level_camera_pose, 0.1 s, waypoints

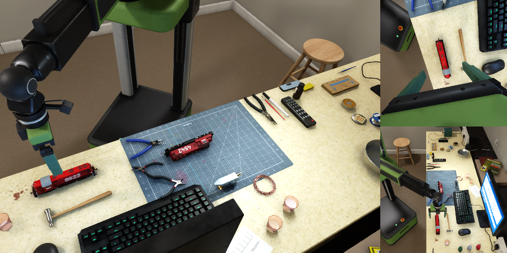R -337 678 468, 0 100 0, 46 0 -89, 109. Camera 829, 5 75 66, 100 -7 0
R416669367500600500546500411109

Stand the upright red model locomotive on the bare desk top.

done
